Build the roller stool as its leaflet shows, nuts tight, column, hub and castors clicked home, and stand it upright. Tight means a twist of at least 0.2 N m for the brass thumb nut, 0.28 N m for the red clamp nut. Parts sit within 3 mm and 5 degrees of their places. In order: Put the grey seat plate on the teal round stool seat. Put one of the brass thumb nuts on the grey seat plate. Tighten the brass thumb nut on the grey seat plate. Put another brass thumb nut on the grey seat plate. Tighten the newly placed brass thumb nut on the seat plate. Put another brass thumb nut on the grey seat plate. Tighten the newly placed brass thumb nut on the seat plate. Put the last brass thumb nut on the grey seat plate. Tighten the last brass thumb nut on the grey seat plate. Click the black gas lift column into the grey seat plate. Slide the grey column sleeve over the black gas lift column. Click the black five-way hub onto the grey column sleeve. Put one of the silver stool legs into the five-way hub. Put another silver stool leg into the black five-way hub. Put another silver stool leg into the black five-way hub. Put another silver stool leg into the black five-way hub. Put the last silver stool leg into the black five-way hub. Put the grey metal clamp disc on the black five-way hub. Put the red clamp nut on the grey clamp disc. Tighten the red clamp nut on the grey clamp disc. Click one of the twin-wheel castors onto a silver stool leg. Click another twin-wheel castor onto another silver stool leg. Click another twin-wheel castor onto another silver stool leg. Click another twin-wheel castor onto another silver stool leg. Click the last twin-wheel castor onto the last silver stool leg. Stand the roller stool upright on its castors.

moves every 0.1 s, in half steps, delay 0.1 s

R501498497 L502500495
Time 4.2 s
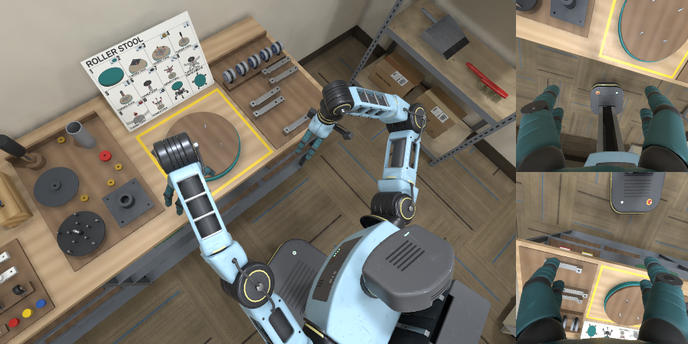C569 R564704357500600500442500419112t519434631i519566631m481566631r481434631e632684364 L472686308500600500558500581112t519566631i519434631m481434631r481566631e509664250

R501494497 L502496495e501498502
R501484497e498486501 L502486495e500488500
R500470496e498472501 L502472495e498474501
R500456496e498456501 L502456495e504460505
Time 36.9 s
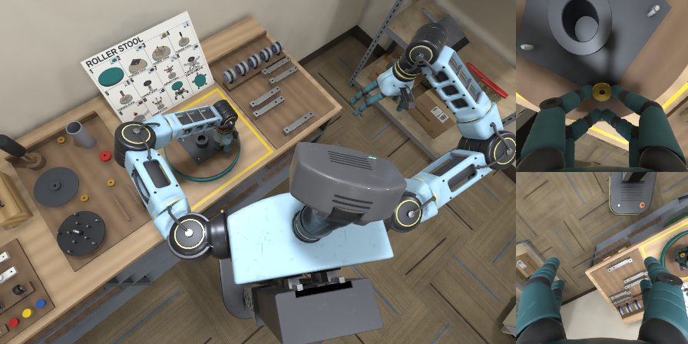C569 R601668367500600500401500485112t519434631i519566631m481566631r481434631e653647324 L491754373500600500544500590020t519518631i519482631m481494627r481507627e439666327

L481498484501656502500
L478498487501654502500
L476498492501654502500
L476498499500646500500e491494493
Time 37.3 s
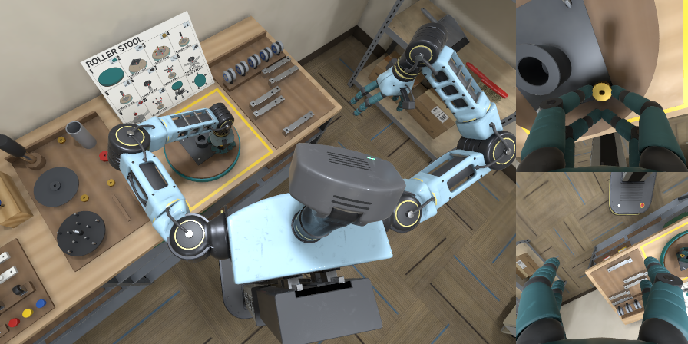C569 R601668367500600500401500485112t519434631i519566631m481566631r481434631e653648324 L488754370500600500600500510020t519518631i519482631m481494627r481507627e436665325

L483498500500604500500e497490499
L490498502500558500500e500494500
L496498500
hold
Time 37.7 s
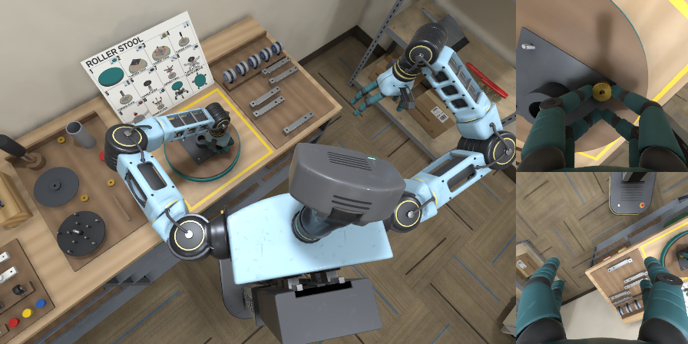C569 R601668367500600500401500485112t519434631i519566631m481566631r481434631e653647324 L485754371500600500593500464020t519518631i519482631m481494627r481507627e435664324

hold
hold
L507498497500454500500t500495498i500508497m500502499r500498499
L514498497500410500500t500499500i500499500m500499500r500499500
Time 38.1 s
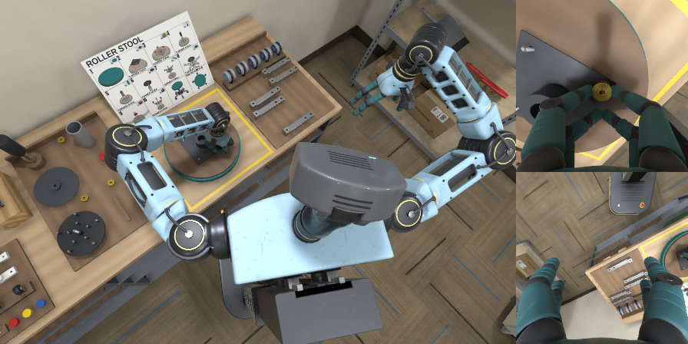C569 R601668367500600500401500485112t519434631i519566631m481566631r481434631e653647324 L486754371500600500595500469020t519518631i519482631m481494627r481507627e435664324

L518498497500378500500t500502500i500498500m500498500r500502500
L520498501502368499500t500504500i500496500m500496500r500504500
L519500503502364499500t500504500i500496500m500496500r500505500e515506511
L517500506500362500500t500503500e515502511
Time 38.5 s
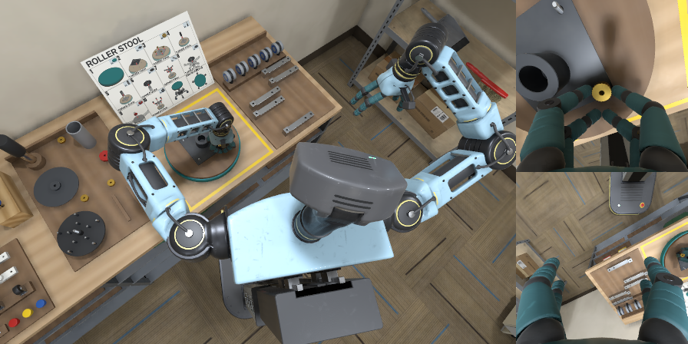C569 R601668367500600500401500485112t519434631i519566631m481566631r481434631e653647324 L489754371500600500595500531027t519521631i519478631m481491628r481509627e436665325

L517498510499362498500t500501500i500499500m500494501r500506501
L512498515499362498500i500501500m500492503r500508503
L508498516500364500500m500492503r500508503
L505498517500364500500m500493502r500507502
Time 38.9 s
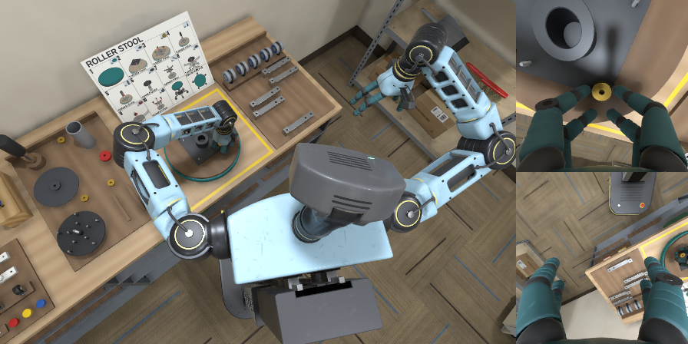C569 R601668367500600500401500485112t519434631i519566631m481566631r481434631e653648324 L491754373500600500543500590030t519523631i519477631m481484629r481516629e439666327

L501498519502362499500
L497500519502362499500m500497501r500503501e511506506
L492500518502362499500e509502505
L489500515500364500500
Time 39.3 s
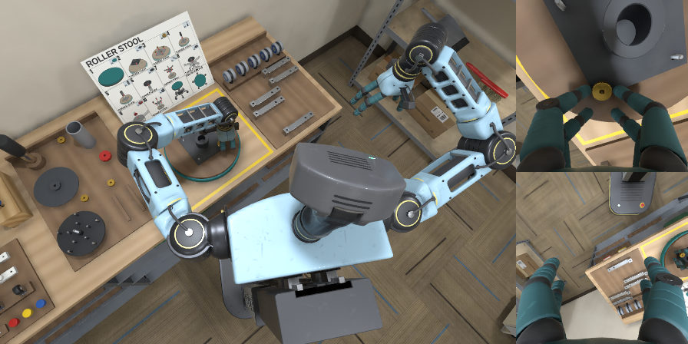C569 R601668367500600500401500485112t519434631i519566631m481566631r481434631e653647324 L491754377500600500456500590029t519523631i519478631m481478631r481522631e441667328

L485500512500364500500
L483498511500364500500t500495500i500506500m500505500r500495500
L479498506500362500500
L480498504502378499500t500495500i500506500m500506500r500495500
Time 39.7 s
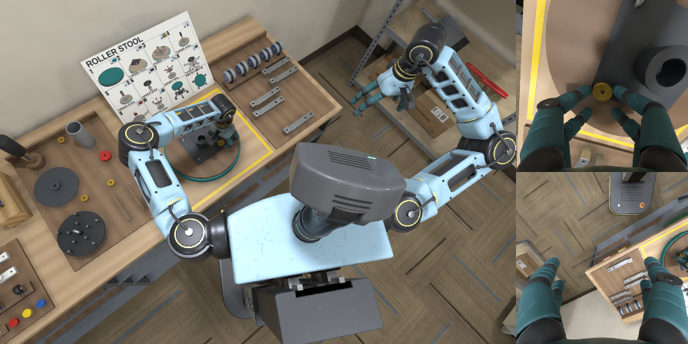C569 R601668367500600500401500485112t519434631i519566631m481566631r481434631e653648324 L489754379499600500409500541025t519521631i519480632m481480631r481520631e441668328

L492498501502456499500t500499500i500503499m500501500r500499500
L507500495500548500500t500496498i500508497m500506498r500494498e506496504
L516500492500614500500t500492497i500513495m500510496r500489496e509494507
L519498488500644500500t500490496i500516493m500513494r500487494
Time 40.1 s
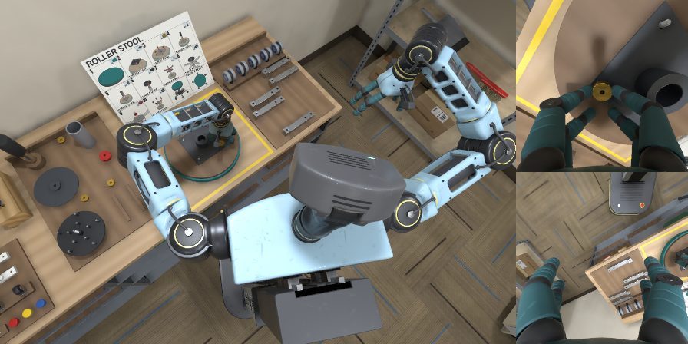C569 R601668367500600500401500485112t519434631i519566631m481566631r481434631e653648324 L488754379500600500403500526021t519519631i519482631m481485630r481515630e440668328

L517498483500652500500i500516494m500510496r500490496
L513498480500654500500t500490497i500517494
L509498475500654500500
L505498474500654500500
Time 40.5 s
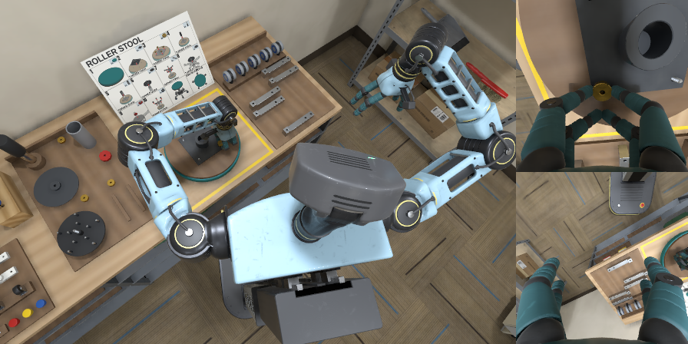C569 R601668367500600500401500485112t519434631i519566631m481566631r481434631e653648324 L491754376500600500468500595020t519518631i519482631m481494627r481507627e440668328

L499498475501654502500e491488495
L494498474501654502500e491488495
L489498477501654502500e489486494
L484498481500654500500
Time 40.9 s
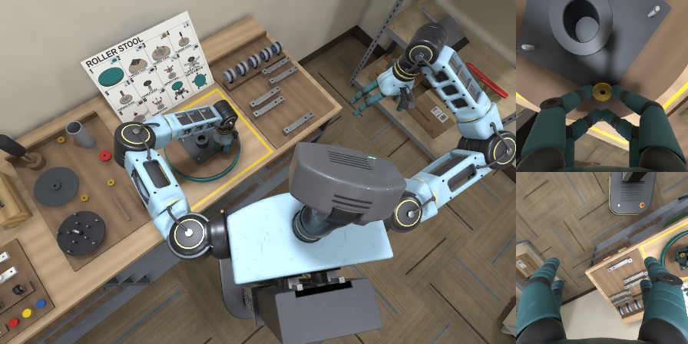C569 R601668367500600500401500485112t519434631i519566631m481566631r481434631e653647324 L491754372500600501554500584020t519518631i519482631m481494627r481507627e439666327

L481498484500654500500
L478498487500654500500
L476498492501656502500
L478498498501640502500t500493498i500513496m500503499r500497499
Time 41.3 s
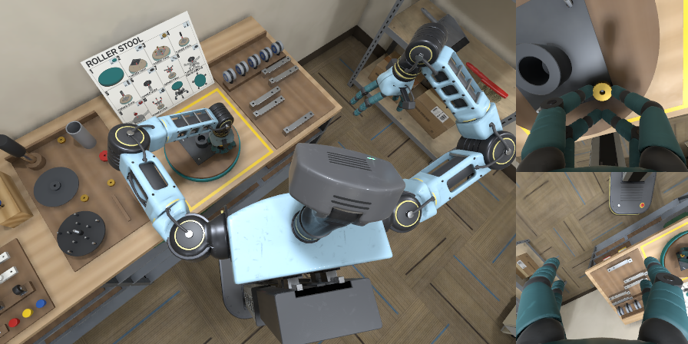C569 R601668367500600500401500485112t519434631i519566631m481566631r481434631e653648324 L488754370500600500598500522020t519518631i519482631m481494627r481507627e436665325

L490498497500556500500t500497500i500504499m500501500r500499500e500496500
L507498497500460500500t500501500i500499500m500499500r500501500e509496507
L519498499500388500500t500503500i500497500m500497500r500503500
L522498502500358500500t500504499i500496499m500496500r500504500
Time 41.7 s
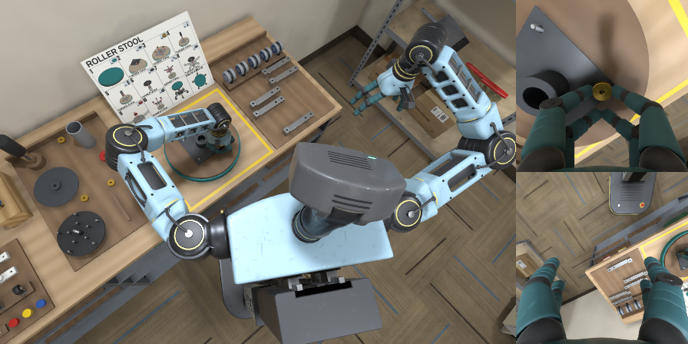C569 R601668367500600500401500485112t519434631i519566631m481566631r481434631e653647324 L487754370500600500600500498023t519519631i519481632m481493628r481508628e435664324

L522498506500348500500m500496500r500504500
L519500510499346498500t500501500
L514500514500346500500t500499500i500499500m500494501r500505501e518508512
L509500518502346499500t500499500m500492502r500508502e518506512
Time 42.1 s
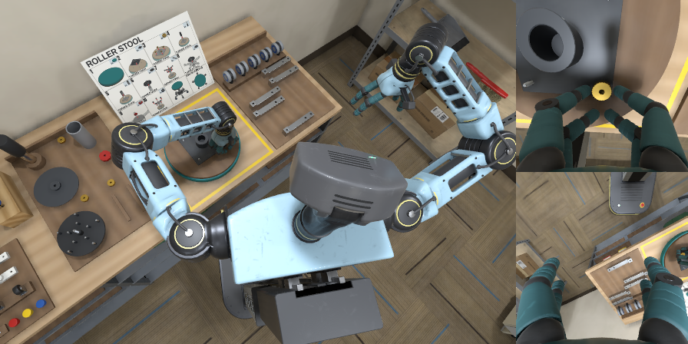C569 R601668367500600500401500485112t519434631i519566631m481566631r481434631e653647324 L491754372500600500566500575029t519523631i519477631m481489628r481512628e438666326

L506498521502346499500m500492503r500508503e518504512
L501498523502344499500m500493502r500507502
L495498521500344500500i500501500r500505502
L490500519499346498500m500497501
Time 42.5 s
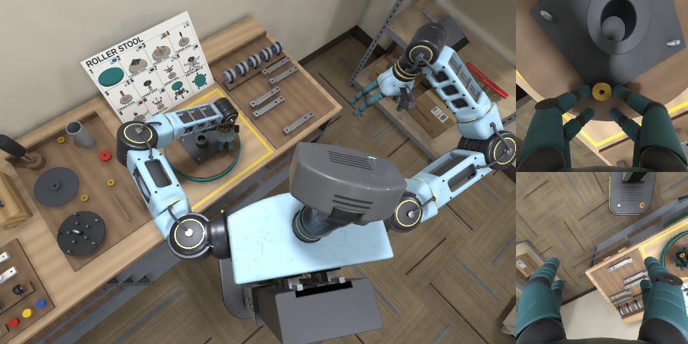C569 R601668367500600500401500485112t519434631i519566631m481566631r481434631e653647324 L491754376500600500471500596029t519522631i519477631m481480630r481520630e441667328

L485498517501346497500
L482500514502346499500t500496500i500505500m500503500r500496500
L478498509500346500500m500504500r500495500e497498499
L478498504500354500500t500496500i500505500m500504500r500495500e494496496
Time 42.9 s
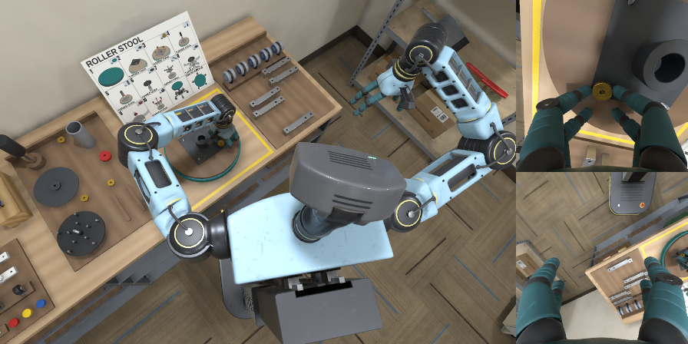C569 R601668367500600500401500485112t519434631i519566631m481566631r481434631e653647324 L489754379500600500412500547025t519521631i519479631m481479631r481520631e441668328

L484498502500396500500t500501500i500500499m500504500r500495500
L491500499500444500500t500502500m500504500
Lt500496499i500506498m500504499r500496498
Lt500491498i500513497m500508497r500491497
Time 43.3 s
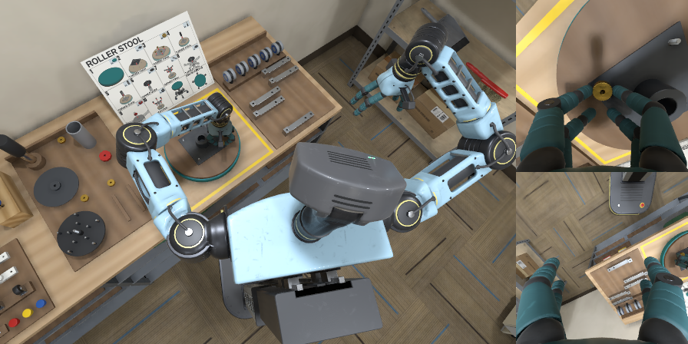C569 R601668367500600500401500485112t519434631i519566631m481566631r481434631e653647324 L487754379500600500400500492024t519521631i519481630m481485631r481514631e440668327

Lt500489497i500516495m500512495r500488495
Lm500510496
L503498497500526500500t500489496i500516494
L509498496500574500500
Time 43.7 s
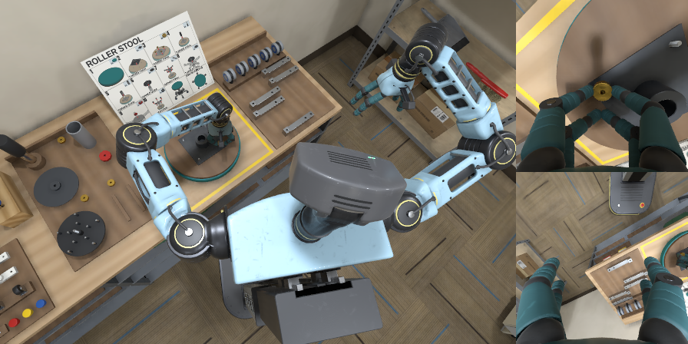C569 R601668367500600500401500485112t519434631i519566631m481566631r481434631e653647324 L487754379500600500400500492020t519519631i519482631m481493627r481506627e440668327

L517498493500618500500
L520498490500642500500
L519498484500650500500
L516498481500654500500
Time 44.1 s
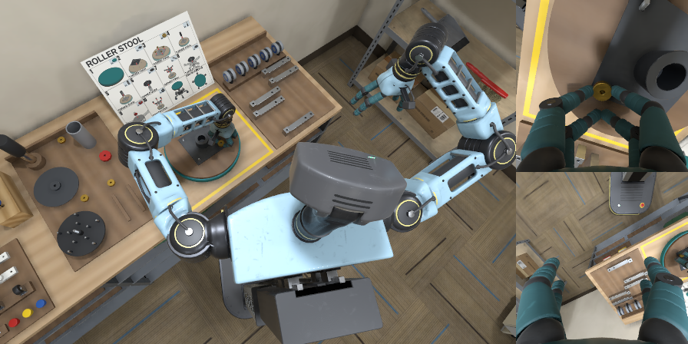C569 R601668367500600500401500485112t519434631i519566631m481566631r481434631e653647324 L490754379500600500416500554020t519518630i519482631m481493627r481506627e441668328

L513498478500654500500e500494500
L508498476500654500500e497492499
L500498474500654500500e495488498
L496498474500654500500
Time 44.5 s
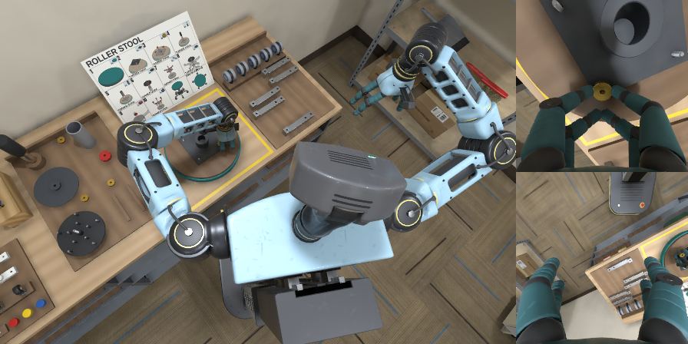C569 R601668367500600500401500485112t519434631i519566631m481566631r481434631e653647324 L492754375500600500501500600020t519518630i519482631m481493627r481506627e440667328

L490498476500654500500
L487498477500654500500
L482498481500654500500
L479498485500654500500
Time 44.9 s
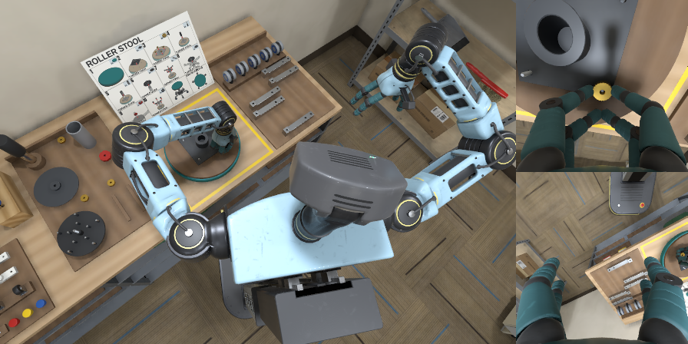C569 R601668367500600500401500485112t519434631i519566631m481566631r481434631e653647324 L490754371500600500579500562020t519518630i519482631m481493627r481506627e438666326

L477498490500656500500t500491497e488492492
L477498496500656500500e491486495
L484498498500602500500t500495499i500508497m500502499r500498499e494494496
L499498498502506499500t499500500i500501500m500501500r500500499e500500500
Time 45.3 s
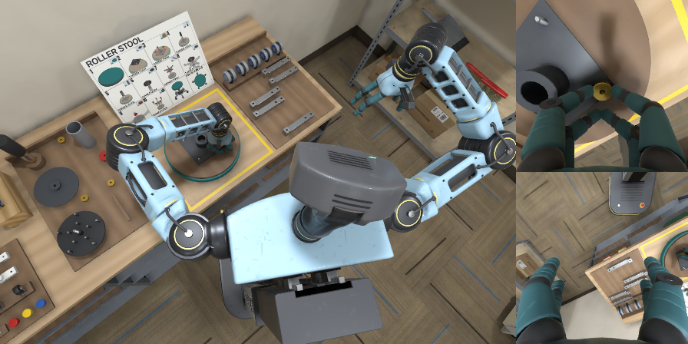C569 R601668367500600500401500485112t519434631i519566631m481566631r481434631e653647324 L487754370500600500599500489020t519518630i519482631m481493627r481506627e436665325

L512498497502418499500t500502500i500498500m500498500r500502500e509504507
L522498500500368500500t500504500i500496500m500496500r500504500
L523500504500352500500m500496500
L521500509500348500500
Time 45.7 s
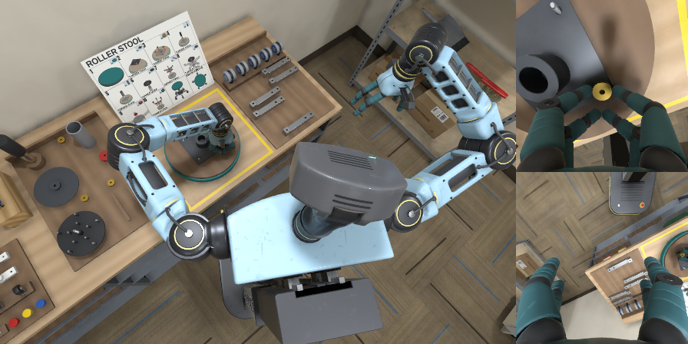C569 R601668367500600500401500485112t519434631i519566631m481566631r481434631e653647324 L489754371500600500592500540028t519522631i519478631m481490628r481509627e437665326

L516500513500346500500t500499500m500495501r500504501
L511498517500346500500t500499500m500492502r500509502
L507498519502346499500m500492503r500510503e518506512
L504500520502346499500m500493502r500509502e514506509
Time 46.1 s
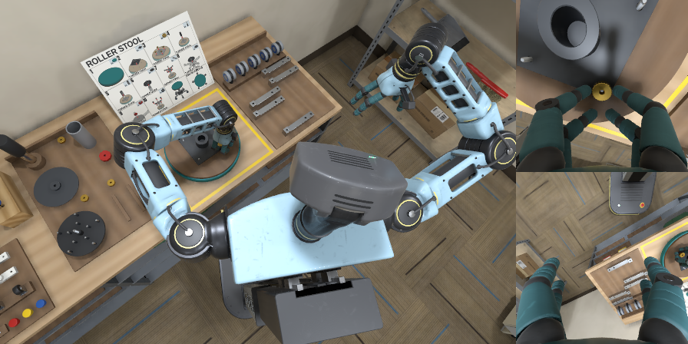C569 R601668367500600500401500485112t519434631i519566631m481566631r481434631e653647324 L491754374500600500526500596028t519522631i519478631m481483629r481516629e440667327

L498500522502344499500m500495502r500505502e511506506
L493498520501346497500t500501500r500503501e509508505
L488498518499346498500e506502504
L482498516500346500500e503504501
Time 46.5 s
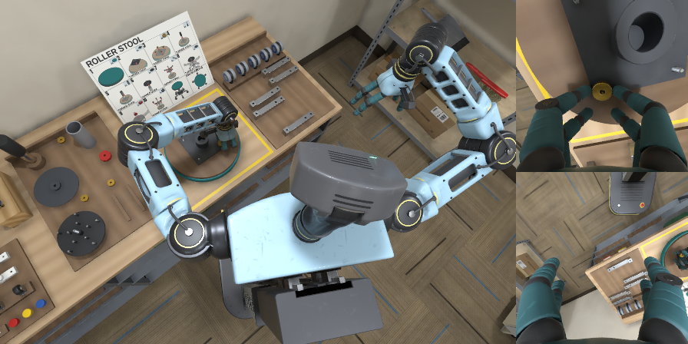C569 R601668367500600500401500485112t519434631i519566631m481566631r481434631e653647324 L491754377500600500441500581028t519522631i519478631m481479631r481521631e441667328

L479500513500346500500t500496500i500505500m500505500r500496500e497502497
L477500507500346500500
Lt500496500m500505500r500496500
L499498498500494500500i500499500m500504500r500496500
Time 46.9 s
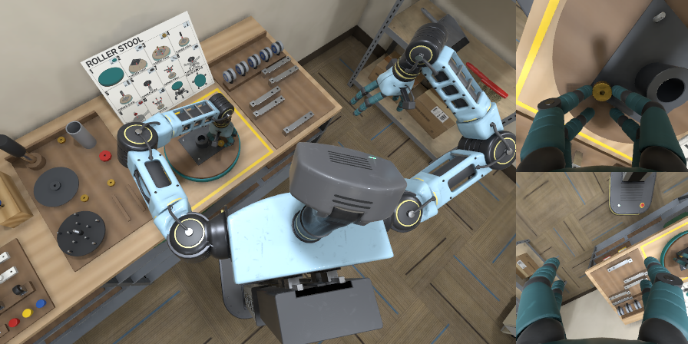C569 R601668367500600500401500485112t519434631i519566631m481566631r481434631e653647324 L488754379500600500401500510023t519519631i519481631m481483631r481518631e440668328

L513498495500582500500i500504499m500503499r500498499
L520498490500632500500t500495498i500510497m500508497r500493497
L520498486500648500500t500491497i500515495m500512495r500488496
L516498481500652500500t500490496i500515494m500511495r500489495
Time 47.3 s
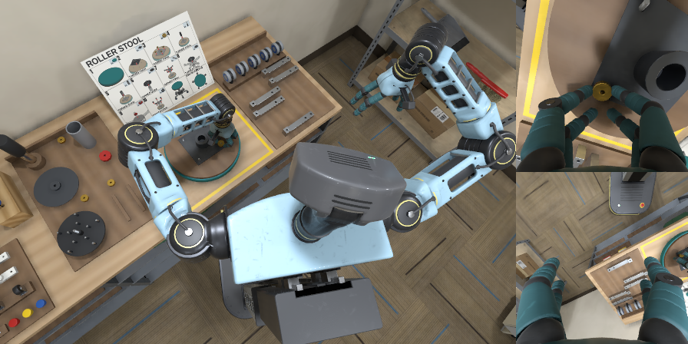C569 R601668367500600500401500485112t519434631i519566631m481566631r481434631e653647324 L490754379500600500416500554021t519519631i519481631m481488630r481514629e441668328

L511498479500654500500t500490497i500515495m500508497r500491497e497492499
L508498476500656500500e497492499
L502498473500654500500t500490497i500515495r500496499e495488498
L496498474500654500500
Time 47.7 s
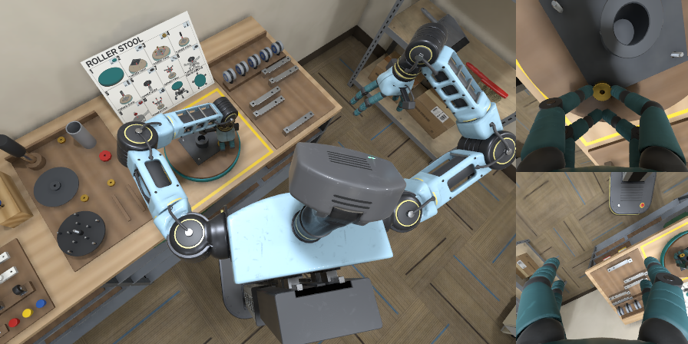C569 R601668367500600500401500485112t519434631i519566631m481566631r481434631e653647324 L492754375500600500501500600020t519518631i519482631m481494627r481507627e440667328

L492498475500654500500
L487498477500654500500
L482498481500654500500
L479498485500654500500
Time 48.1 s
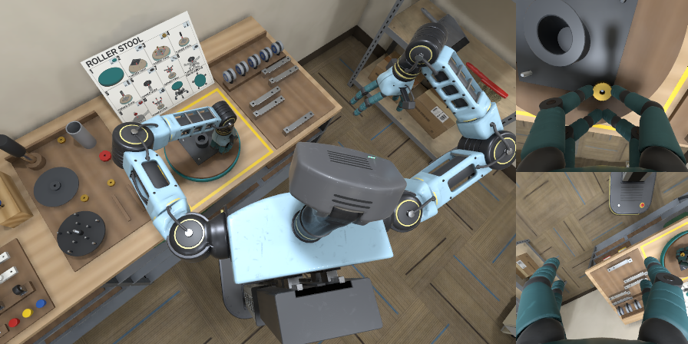C569 R601668367500600500401500485112t519434631i519566631m481566631r481434631e653647324 L490754372500600500571500570020t519518631i519482631m481494627r481507628e438666327

L477498490500654500500e488492492
L476498494500656500500e491486495
L484498498500602500500t500495498i500508497m500502499r500498499e494492496
L499498496502506499500t500501500i500501500m500500499r500499500e500500500
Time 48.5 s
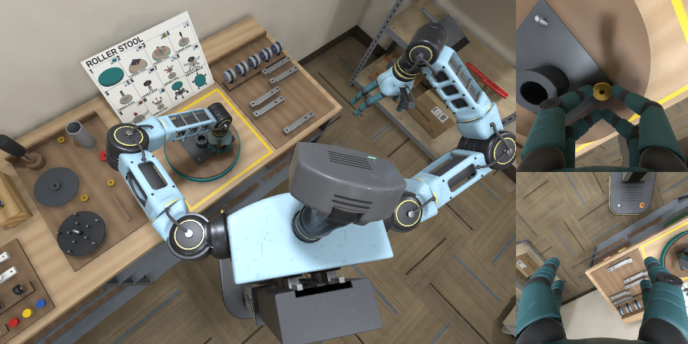C569 R601668367500600500401500485112t519434631i519566631m481566631r481434631e653647324 L487754370500600500599500489020t519518631i519482631m481494627r481507628e436665325

L512498497500418500500t500502500i500498500m500498500r500502500e506504504
L519498499500370500500t500504500i500496500m500496500r500504500e512508508
L521498505500352500500i500496500r500505500e515510511
L521500509500348500500m500497500e518510512
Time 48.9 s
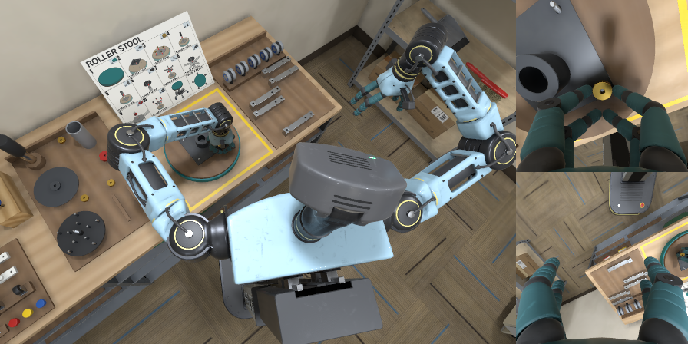C569 R601668367500600500401500485112t519434631i519566631m481566631r481434631e653647324 L489754371500600500592500540028t519522631i519478631m481491627r481510628e437665325

L519500514500346500500i500499500m500493502r500507502e518506512
L513500516500346500500t500499500m500491502r500508502
L508498520502346499500m500491503r500508503
L502498521502344499500t499500500m500493502r500506502
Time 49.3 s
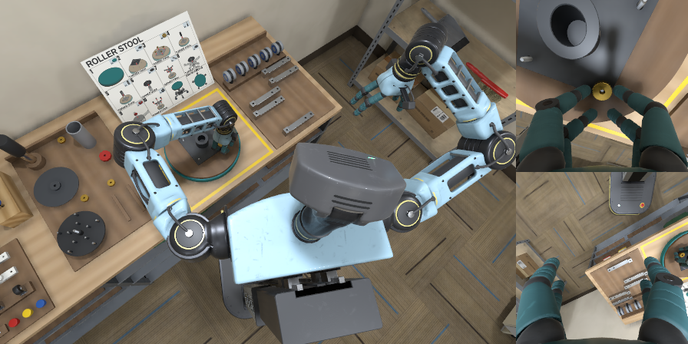C569 R601668367500600500401500485112t519434631i519566631m481566631r481434631e653648324 L491754373500600500537500593029t519522631i519477631m481484629r481517629e439666327

L498498522502344499500m500495501r500504501
L493500520500346500500m500497501
L488500520500346500500e508506503
L484500515500346500500t501500500e502504499
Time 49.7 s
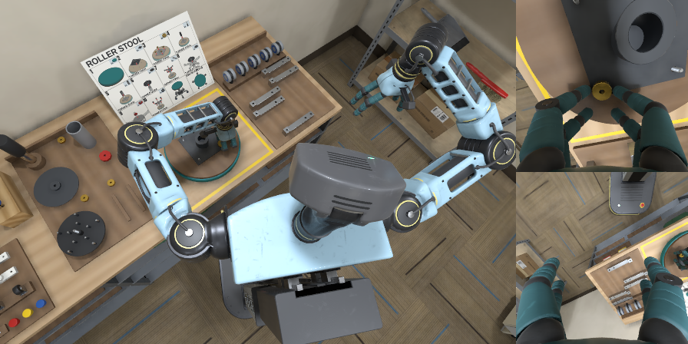C569 R601668367500600500401500485112t519434631i519566631m481566631r481434631e653648324 L491754377500600500450500587029t518522631i519477631m481479631r481522631e441668328

L479498513502346499500t501496500i500506499m500505500r500496500e497502497
L477498507502346499500i500506500e491502493
L479498502501372497500t500496500m500505500r500496500e491502495
L487500499499420498500t500501500i500499500m500504500r500496500e497502499
